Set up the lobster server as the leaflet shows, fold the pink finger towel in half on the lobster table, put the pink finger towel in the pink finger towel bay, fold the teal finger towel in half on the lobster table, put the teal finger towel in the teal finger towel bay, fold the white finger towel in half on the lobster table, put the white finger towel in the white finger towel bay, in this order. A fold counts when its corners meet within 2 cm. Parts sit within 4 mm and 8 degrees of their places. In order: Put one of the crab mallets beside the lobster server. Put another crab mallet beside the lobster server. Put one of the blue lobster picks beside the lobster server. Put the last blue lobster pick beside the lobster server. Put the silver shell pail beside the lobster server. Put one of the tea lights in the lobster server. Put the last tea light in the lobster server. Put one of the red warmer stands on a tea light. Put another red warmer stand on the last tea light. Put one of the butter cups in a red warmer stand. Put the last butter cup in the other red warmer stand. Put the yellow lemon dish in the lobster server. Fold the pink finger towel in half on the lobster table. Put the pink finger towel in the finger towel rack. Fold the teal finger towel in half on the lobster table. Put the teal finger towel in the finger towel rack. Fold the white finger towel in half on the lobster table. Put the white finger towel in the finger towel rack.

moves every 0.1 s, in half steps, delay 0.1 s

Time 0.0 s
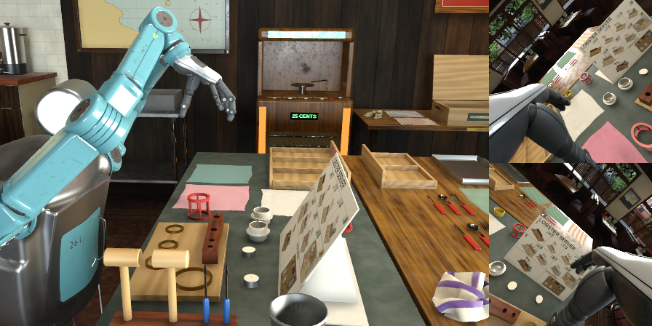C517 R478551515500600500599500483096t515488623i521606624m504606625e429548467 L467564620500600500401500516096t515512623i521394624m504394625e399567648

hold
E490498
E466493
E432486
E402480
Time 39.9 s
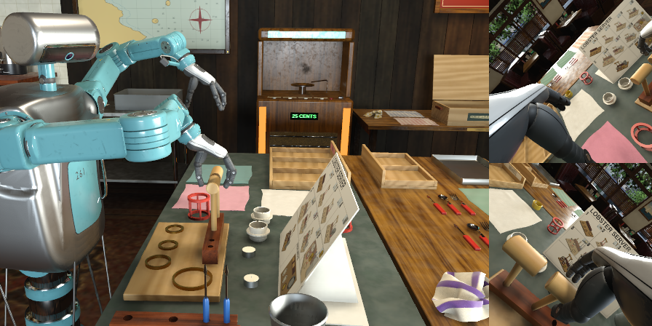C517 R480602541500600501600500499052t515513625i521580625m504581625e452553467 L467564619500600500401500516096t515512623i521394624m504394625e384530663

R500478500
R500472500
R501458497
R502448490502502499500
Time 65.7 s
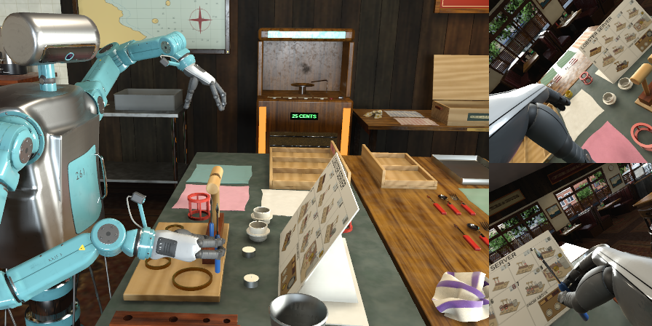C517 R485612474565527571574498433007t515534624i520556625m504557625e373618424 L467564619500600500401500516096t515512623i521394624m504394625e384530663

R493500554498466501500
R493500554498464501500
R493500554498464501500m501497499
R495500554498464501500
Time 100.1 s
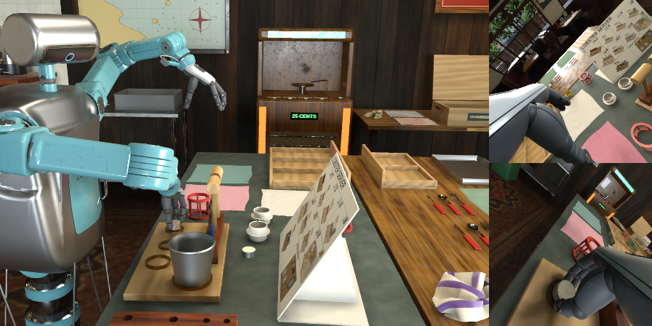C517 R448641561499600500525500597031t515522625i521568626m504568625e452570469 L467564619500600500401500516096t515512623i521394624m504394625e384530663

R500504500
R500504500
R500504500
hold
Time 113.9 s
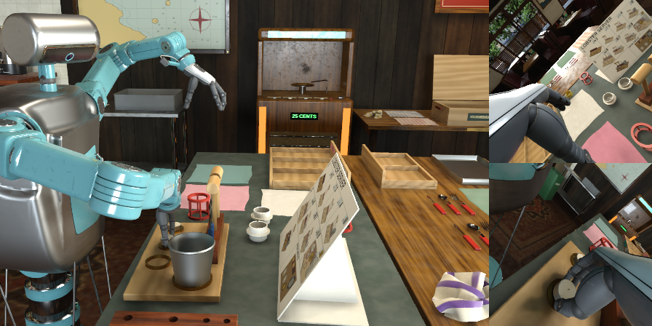C517 R448641534499600500494500600031t515522625i522569626m504569625e445573442 L467564619500600500401500516096t515512623i521394624m504394625e384530663

R501506502
R501506502
R500506500
R502504499
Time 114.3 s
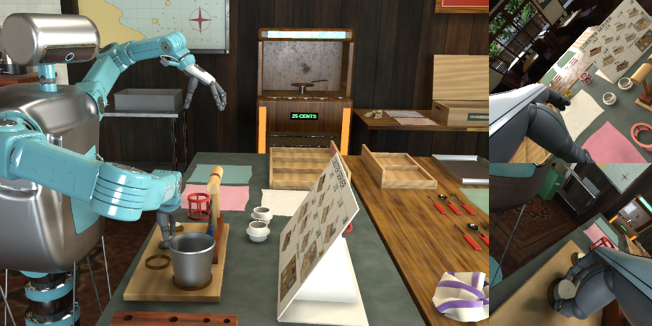C517 R448642534499600500494500600031t514522625i522569626m504569625e445574442 L467564619500600500401500516096t515512623i521394624m504394625e384530663

R502504499
hold
R500500500
hold
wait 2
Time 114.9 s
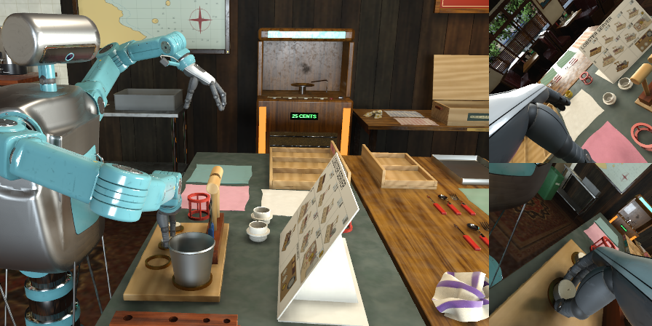C517 R448642534499600500494500600031t514522625i522568626m504569625e445574442 L467564619500600500401500516096t515512623i521394624m504394625e384530663

hold
Rt502512497
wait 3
R501500502
hold
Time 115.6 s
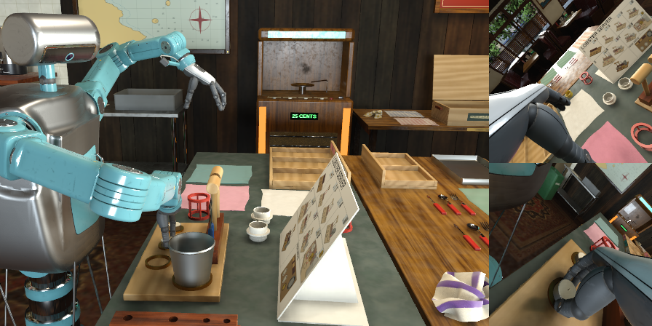C517 R448642534499600500494500600031t515522624i522568626m504569625e445574442 L467564619500600500401500516096t515512623i521394624m504394625e384530663

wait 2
R500502500
hold
R500504500
R500506500t503512498
R500500500
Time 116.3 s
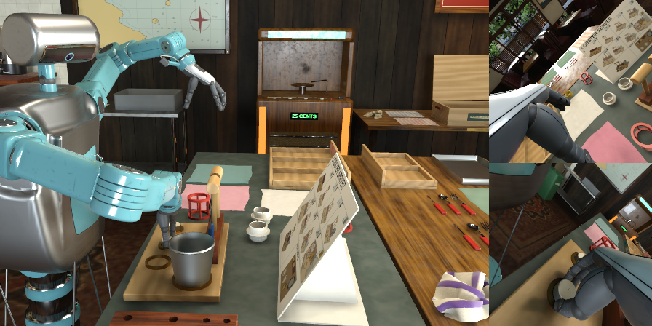C517 R448642534499600500494500600031t515522624i522568625m504569625e445574442 L467564619500600500401500516096t515512623i521394624m504394625e384530663

hold
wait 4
Rt500509498i499493498
Rt500503500i500498500m500499500
Rt500499500i500501500m500501500
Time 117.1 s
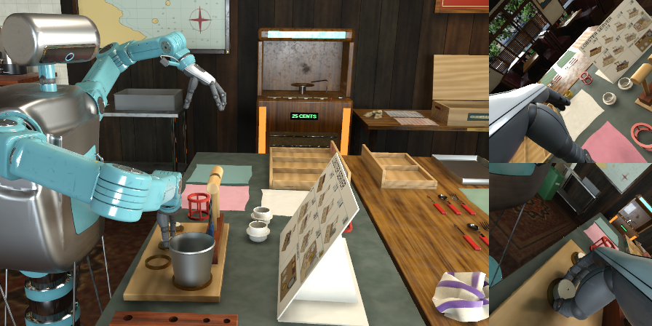C517 R448642534499600500494500600031t516522624i521569625m504569625e445574442 L467564619500600500401500516096t515512623i521394624m504394625e384530663

Rt500499500i500501500m500502500
Rt500499500i500502500m500503500
Rt500498500i500502500m500503500
Rt500495500i500507500m500506500
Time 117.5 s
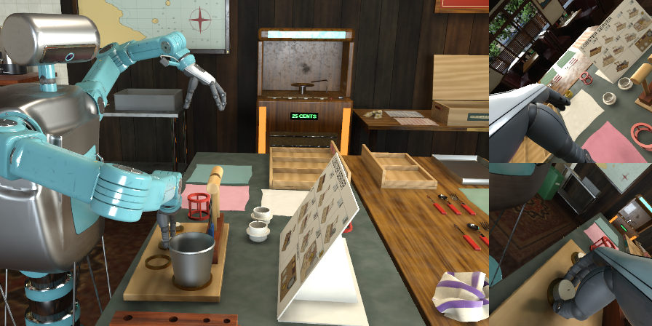C517 R448642534499600500494500600036t516520625i522571626m504571625e445574442 L467564619500600500401500516096t515512623i521394624m504394625e384530663

Rt500494500i500509500m500507500
Rt500496500
Rm500503500
hold
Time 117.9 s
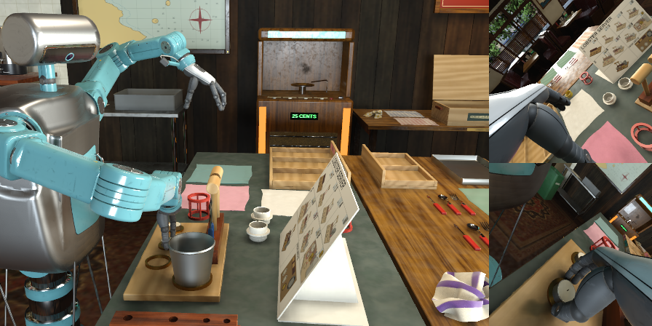C517 R448642534499600500494500600049t516515625i522579626m504579625e445574442 L467564619500600500401500516096t515512623i521394624m504394625e384530663

Ri499500500
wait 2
R500492500 L499506498500504500500t500498501i500502501m500503500
R500484500 L499512494500510500500t500492502i500505501
R500474500 L500520491500516500500t500499500i500502500m500502500
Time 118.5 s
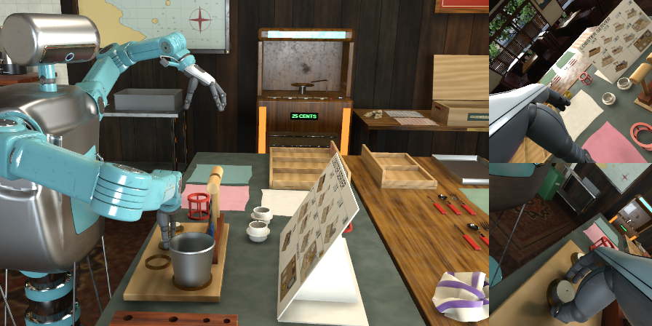C517 R448641534500600500494500600050t516514625i521580626m504579625e445573442 L467565619500600500402500519096t515509624i521397625m504396625e384531663

R499462498 L498526487500520500500t500501500
R500446496 L498534486500524500500i500498500
R502434490 L496538482500528500500t500501500
R499428476500502500500 L496540482500532500500
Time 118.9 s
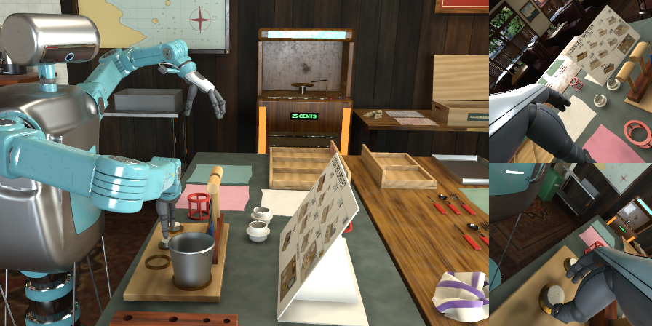C517 R448630533500600500495500600050t516514625i521580626m504579625e445567440 L467572616500600500407500536096t515510624i521396625m504396625e386536665

R499426461500504500500 L496542482500532500500
R501432446500506500500e469456446 L496542482500532500500
R504440438500506500500 L497542479500532500500
R505444433498506501500 L498542481500532500500
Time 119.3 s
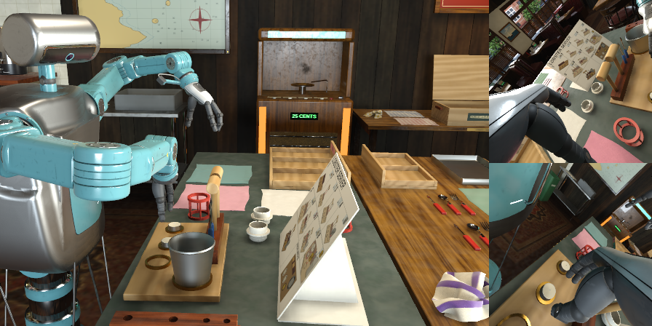C517 R448615523500600500498500600050t516514625i521580626m504579625e438559429 L466581612500600501418500557096t515510624i521397625m504396625e388542666

R505444431498508501500 L498540481500532500500
R503444432500508500500 L498540481498530501500
R504446429500506500500 L498542481500530500500
R506450426499506503500 L496542482500532500500
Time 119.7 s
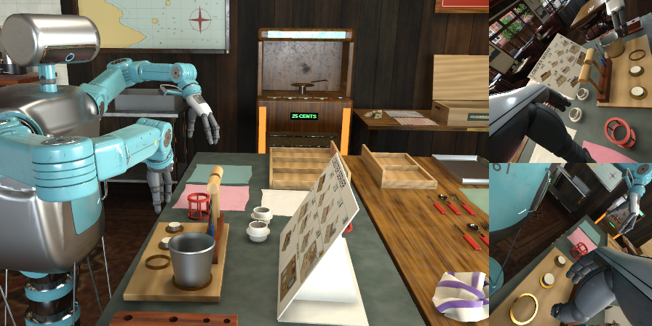C517 R449603508501600500504500600050t516514625i521580626m504579625e427555417 L465590608500600500433500574096t515510624i521397625m504396625e391542666

R510454424498508501500e441488455 L496540482500532500500
R511462421498508501500e437488457 L496542482500532500500
R509468418500506500500 L496542482499532498500
R510474415500506500500 L497548479500530500500
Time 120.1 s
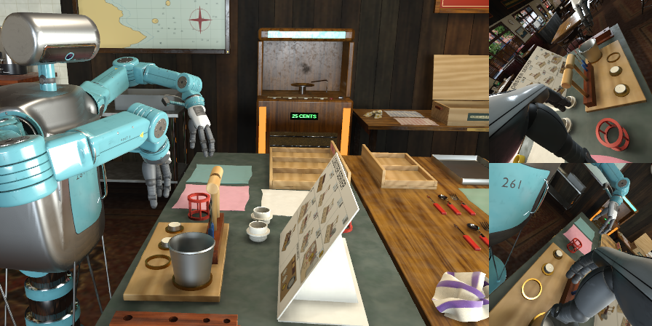C517 R451595491500600500509500600050t516514625i521580626m504579625e413553407 L464599604500600500453500588096t515510624i521397625m504396625e396541665

R513478416498508501500 L497554479500530500500
R515480415498508501500 L495566480500526500500
R513480416498506501500 L496574482500520500500
R512482423498506501500 L498572486500512500500
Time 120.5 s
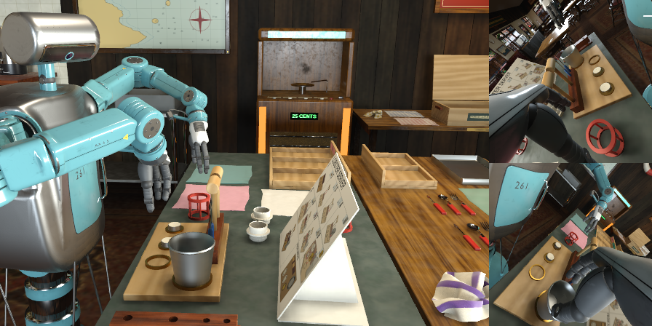C517 R453590473500600500514500599050t516514625i521580626m504579625e402555402 L463612599500600500470500596096t515510624i521397625m504396625e404541662

R512486432498506501500 L499566489500506500500
R511488444500504500500 L499556494
R507490454500504500500 L500544496499502498500
R506492466 L499532498
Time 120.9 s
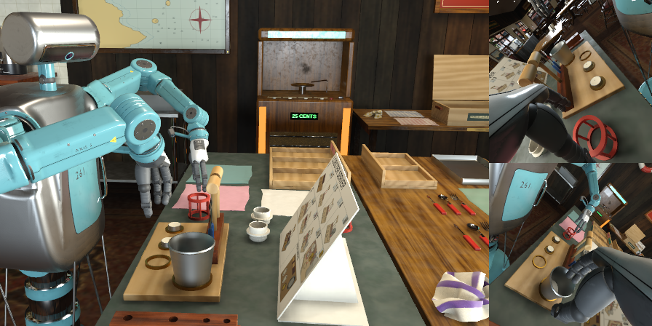C517 R455587461500600500517500598050t516514625i521580626m504579625e396556400 L463625598500600500474500596096t515510624i521397625m504396625e410544661

R504494476498502501500 L499522498
L499512498
R500498496
L500500500
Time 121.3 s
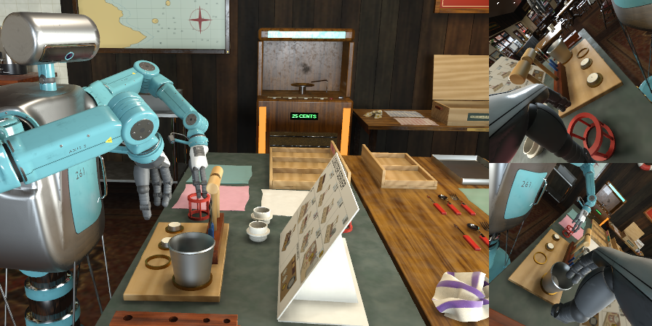C517 R456586457500600500518500598050t516514625i521580626m504579625e395556400 L463628597501600500474500597096t515510624i521397625m504396625e411545660

R500500500
hold
E508502
E531506
E564512
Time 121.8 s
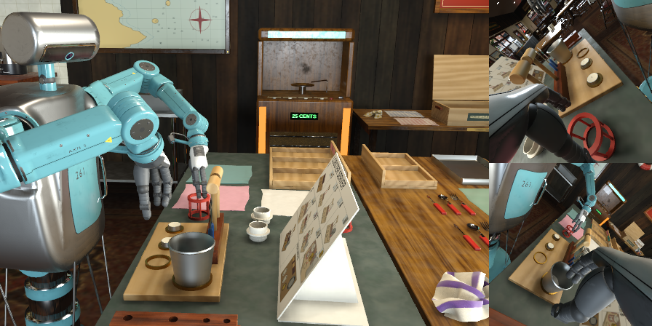C517 R456586457500600500518500598050t516514625i521580626m504579625e395556400 L463628597501600500474500596096t515510624i521397625m504396625e411545660

E596517
E617521
E621522
E608519
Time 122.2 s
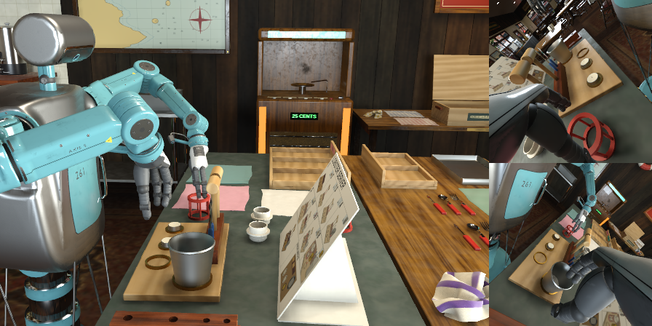C517 R456586457500600500518500598050t516514625i521580626m504579625e395556400 L463628597501600500474500596096t515510624i521397625m504396625e411545660

E580514
hold
hold
hold
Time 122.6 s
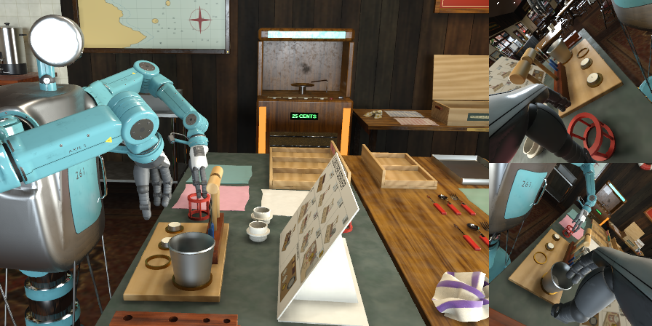C517 R456586457500600500518500598050t516514625i521580626m504579625e395556400 L463628597501600500474500596096t515510624i521397625m504396625e411545660

hold
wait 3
L500506500t500496500i500504500m500505500
L500512500t500495500
L499520502t500497500i500502500m500501500
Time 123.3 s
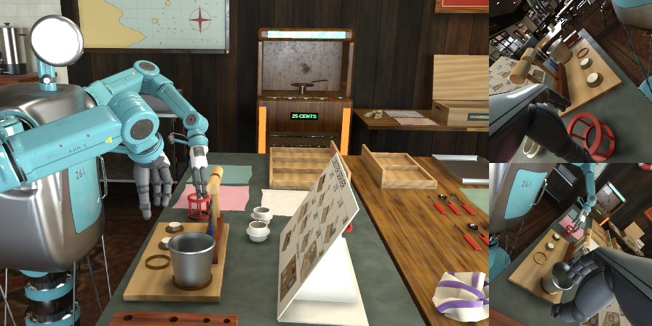C517 R456586457500600500518500598050t516514625i521580626m504579625e395556400 L463628597501600500474500596093t515507624i521400626m504399625e411545660

L497524503t500490501i500505501m500503500
L497522503t500499500i500501500m500501500
L497516501t500501500
L499508502
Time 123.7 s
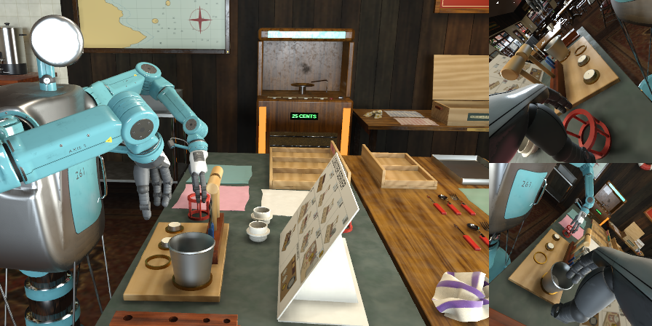C517 R456586457500600500518500598050t516514625i521580626m504579625e395556400 L463633598501600500474500596085t515502625i521403626m504402625e412547660

hold
L500500500
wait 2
Lt500495500i500505500m500505500
hold
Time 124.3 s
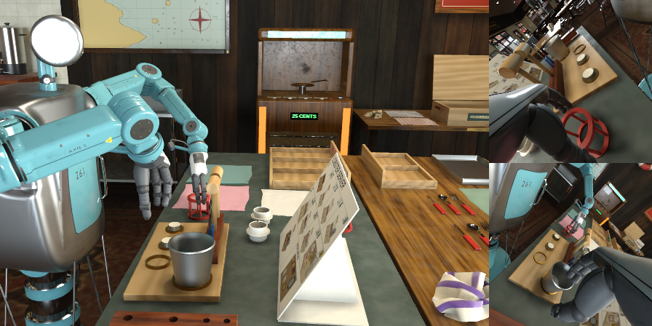C517 R456586457500600500518500598050t516514625i521580626m504579625e395556400 L463633598501600500474500596086t515504624i521403625m504403625e412547660

Lt500495500i500505500m500505500
Lt500495500i500505500m500505500
Lt500495500i500505500m500505500
Lt500495500i500505500m500505500
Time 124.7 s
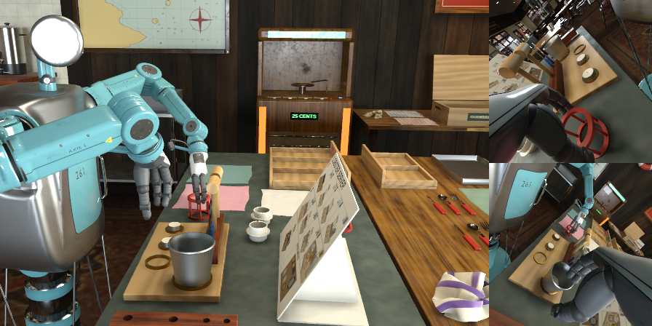C517 R456586457500600500518500598050t516514625i521580626m504579625e395556400 L463633598501600500474500596072t515497624i521410625m504409625e413547660

Lt500495500i500501500m500505500
Lt500495500i500499500m499500500
Lt500497500i500503500m500501500
Lt500493500i500507500m500503500
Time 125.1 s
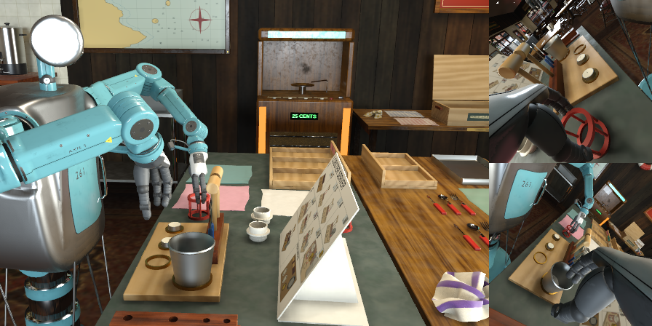C517 R456586457500600500518500598050t516514625i521580626m504579625e395556400 L463633598501600500474500596068t515494624i521411625m504410625e413547660

Lt500489500i500510500m500505499
hold
Lt500487500i499509500m500506500
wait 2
L500486500i500509500
L500470500
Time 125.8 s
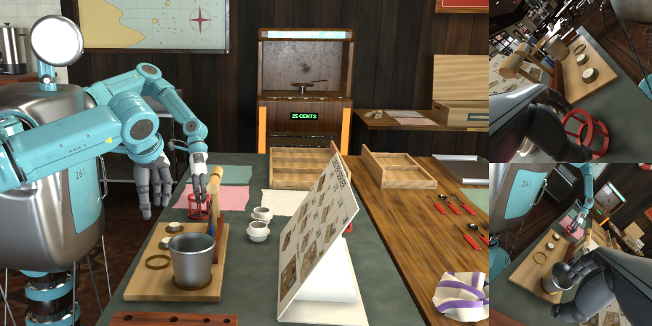C517 R456586457500600500518500598050t516514625i521580626m504579625e395556400 L463633598501600500474500597066t515494625i521413625m504412626e412547660

L500452500
L498440495
L492442480500502500500
L487452464499506502500
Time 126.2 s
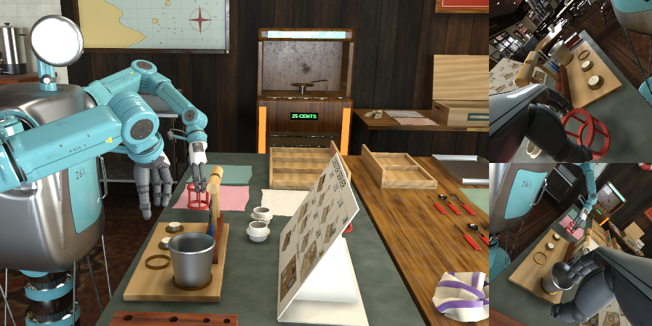C517 R456586457500600500518500598050t516514625i521580626m504579625e395556400 L462621596501600500474500597066t515494625i521413625m504412626e408543661

L482472447499508502500
L479490440500510500500
L475498436500510500500
L475498436500510500500
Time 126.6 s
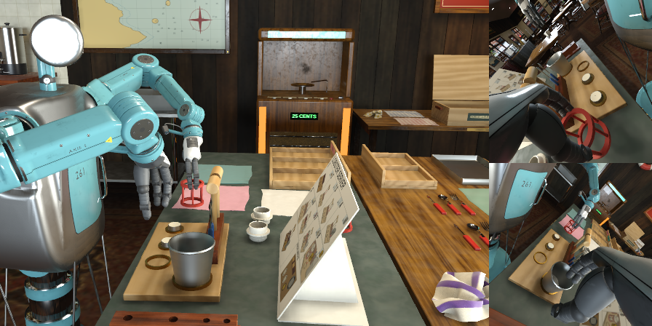C517 R456586457500600499518501598050t516514625i521580626m504579625e395556400 L458618584500600500481500598066t515494625i521413625m504412626e414537657

L475498436500510500500
L475498436498510499500e540470457
L477498437497510501500e542472451
L477500437499510502500
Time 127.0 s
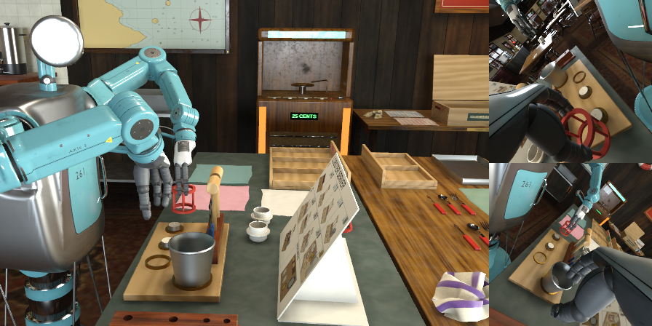C517 R456586457500600499518501598050t516514625i521580626m504579625e395556400 L452618571500600500488500599066t515494625i521413625m504412626e423531647

L478504442500508500500
L479510450498508499500
L488518468e528510474
L495526483e521518488
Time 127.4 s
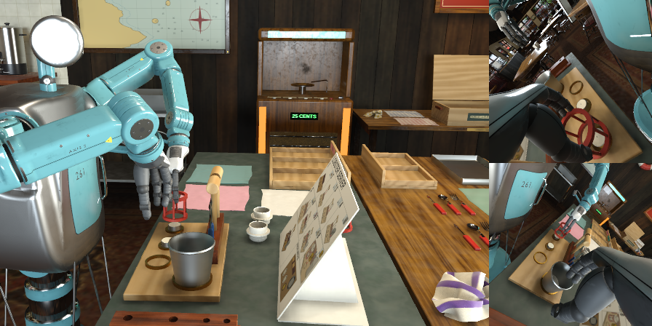C517 R456586457500600500518500598050t516514625i521580626m504579625e395556400 L449620560500600500493500600066t515494625i521413625m504412626e431528638

L499526496e515518494
L500522500500502500500e511516498
L500516500e509512499
L499514502e506504496
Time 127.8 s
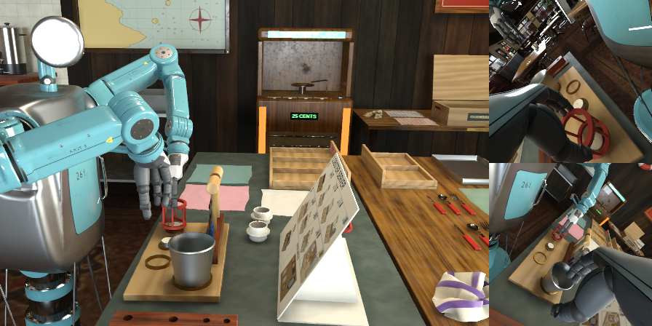C517 R456586457500600500518500598050t516514625i521580626m504579625e395556400 L448625560500600500494500600066t515494625i521413625m504412626e434531637

L502510501e504500495
L500506500e503502497
L500502500e503504499
hold
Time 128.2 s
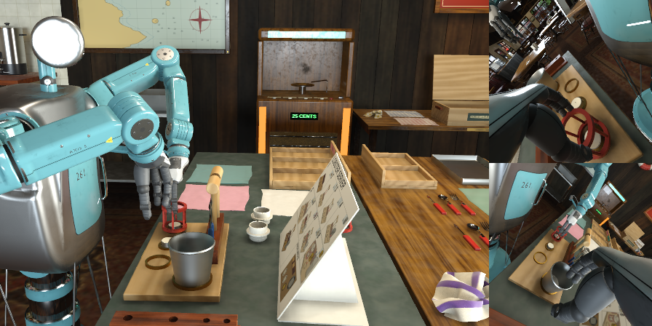C517 R456586457500600500518500598050t516514625i521580626m504579625e395556400 L448626560500600500494500600066t515494625i521413625m504412626e434531636

hold
L500500500
hold
hold
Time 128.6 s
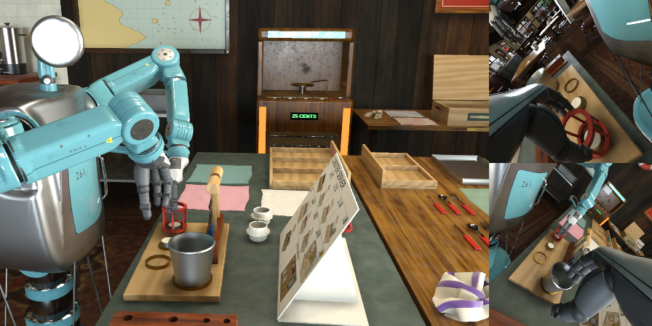C517 R456586457500600500518500598050t516514625i521580626m504579625e395556400 L449627560500600500494500600066t515494625i521413625m504412626e435531636

L497500501501500498500e499494497
L497500503501500496500e498490495
L497498503501500496500t502487500i498508500m501505499e498488495
L497498501e499492497
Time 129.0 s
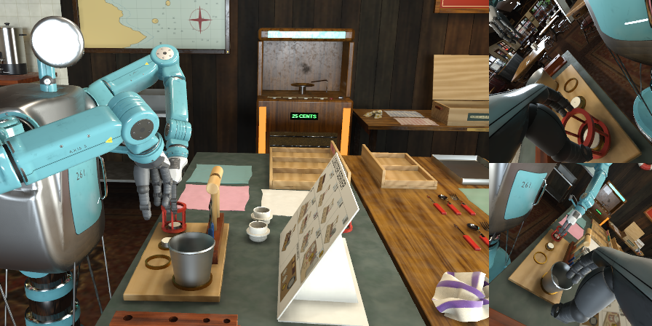C517 R456586457500600500518500598050t516514625i521580626m504579625e395556400 L448627560502600500494500600066t515494625i521413625m504412626e434530635

L497500501501500498500e499494496
L497502501501500498500e499496497
Le499502504
Lt499487499
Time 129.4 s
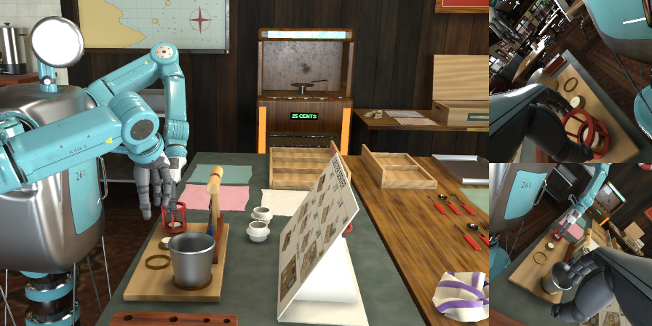C517 R456586457500600500518500598050t516514625i521580626m504579625e395557400 L448627560503600501494500600066t516494625i520413625m504412625e434529635

L500502500
L500504500e501506503
L500504500e500510506
L500504500e500510506
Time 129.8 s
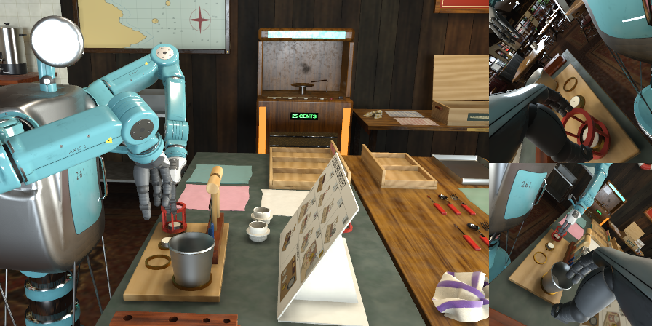C517 R456587457500600500518500598050t516514625i521580626m504579625e395557400 L448627560503600501494500600066t515494624i520413625m504412625e434531636

Le500508506
L500502500e500510506
L500502500e499512510
Re498494499 L500504500e500518511
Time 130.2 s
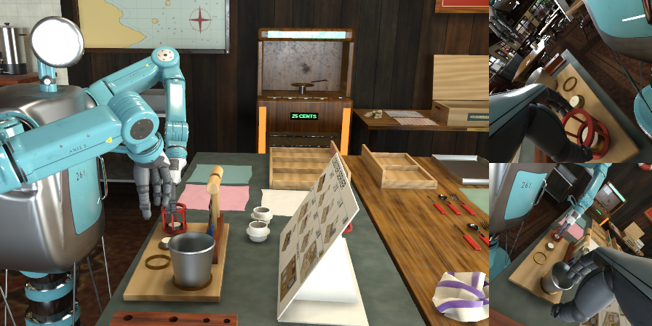C517 R456586457500600500518500598050t516514625i521580626m504579625e395557400 L448628560503600501494500600066t515494624i520413625m504412625e434533637

L500504500e500516511
Le500510506
L500504500
hold
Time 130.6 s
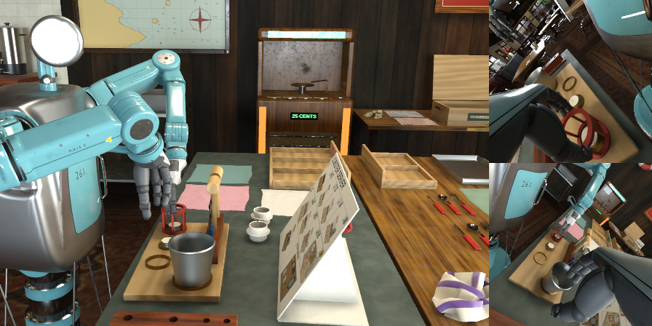C517 R456586457500600500518500598050t516514625i521580626m504579625e395556400 L448629560503600500494500600066t515494624i520413625m504412625e434535639

R500500500 L500500500
hold
hold
L500500500
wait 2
Lt499490500i500506500m501503500
Lt500497500i500502500m500501500
Lt500501500i500499500m500499500
Lt500501500i500499500m500499500
Lt500502500i500498500m500498500
Lt500502500i500497500m500497500
Lt500506500i500494500m500495500
Lt500510500i500490500m500490500
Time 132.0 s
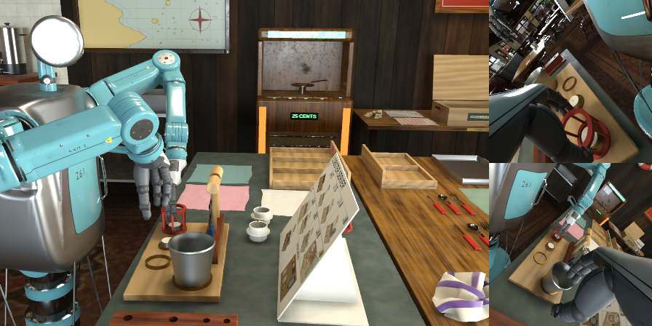C517 R456586457500600500518500598050t516514625i521580626m504579625e395556400 L448629560503600501494500600073t515497624i521410625m504409625e434535638

Lt500510500m500490500
Li500494500
hold
hold
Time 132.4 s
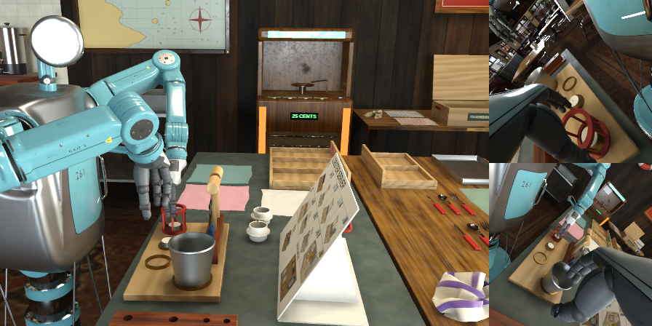C517 R456586457500600500518500598050t516514625i521580626m504579625e395556400 L448629560503600501494500600094t515508624i521399625m504399625e434535638

hold
hold
L500494500
L500486500
L499474502
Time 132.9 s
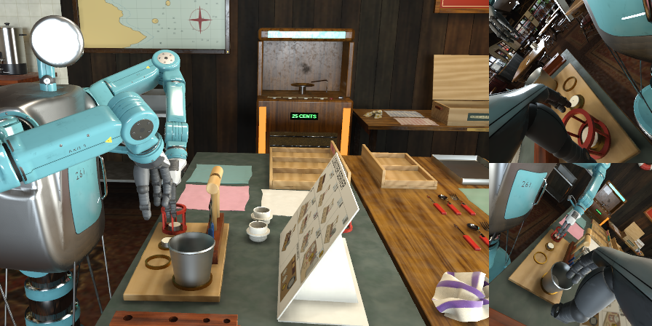C517 R456586457500600500518500598050t516514625i521580626m504579625e395556400 L448627560503600501494500600095t515508624i521399625m504398625e434535639

L501466504500498500500
L502454511500496500500
L507448523500494500500
L511448542500488500500
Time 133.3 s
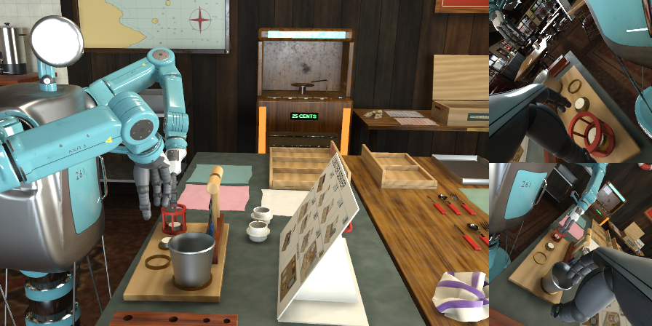C517 R456587457500600500518500598050t516514625i521580626m504579625e395556400 L449618563503600501491500600095t515508624i521399625m504398625e427533645

L515456560499482502500
L517462572499480502500
L519468574499478502500
L519470574500478500500
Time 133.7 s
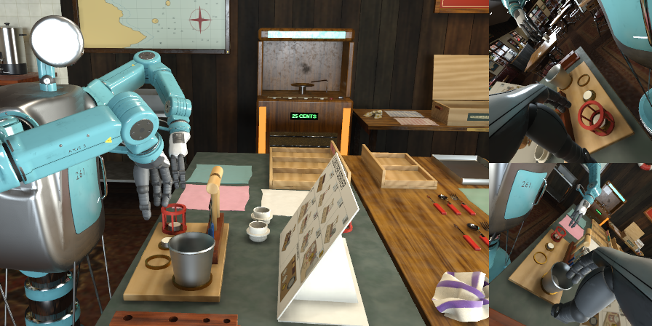C517 R456586457500600500518500598050t516514625i521580626m504579625e395556400 L452609577502600500477501597095t515508624i521399625m504398625e411537658

L518470576500478500500
L520472577501478503500
L520472577501476503500
L520470577501476503500
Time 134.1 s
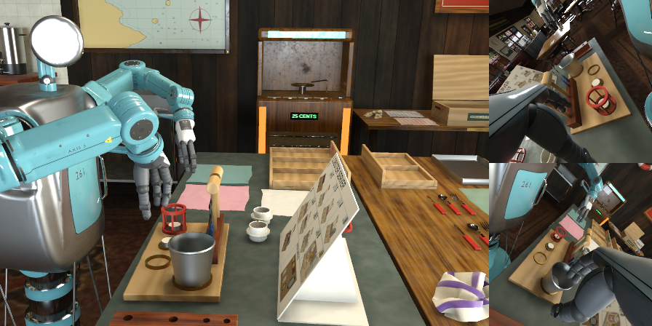C517 R456586457500600500518500598050t516514625i521580626m504579625e395556400 L456603593501600499462501592095t515508624i521399625m504398625e397546666

L520468577502476501500
L522468577502478501500
L521470573501478503500
L517476561501482503500
